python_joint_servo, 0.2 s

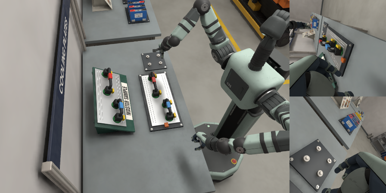R joints 163 30 -6 123 67 -15 57, 326 -483 186, 0 1 -100, -27 -96 -1, 24, tips 12 14 105, 12 64 105, 5 37 62, -8 34 55. L joints 144 43 17 119 0 -23 -126, 460 157 153, 44 -12 -89, 25 97 0, 24, tips 13 -14 104, 13 -64 105, 6 -37 62, -9 -34 55. Torso joints 755. Base. Camera 899 488 1199, -25 -55 -80, -91 42 0
right.servo_j([2.852, 0.530, -0.111, 2.139, 1.177, -0.260, 0.995])
right.gripper.move(0.024)
right.move_thumb(0.012, 0.014, 0.105)
right.move_index(0.012, 0.064, 0.105)
right.move_middle(0.005, 0.037, 0.062)
right.move_ring(-0.008, 0.034, 0.055)
left.servo_j([2.522, 0.754, 0.303, 2.079, -0.001, -0.410, -2.205])
left.gripper.move(0.024)
left.move_thumb(0.013, -0.014, 0.104)
left.move_index(0.013, -0.064, 0.105)
left.move_middle(0.006, -0.037, 0.062)
left.move_ring(-0.009, -0.034, 0.055)
torso.move(0.755)
base.move(0.000, 0.000, 0.000)

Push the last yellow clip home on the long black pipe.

finish()
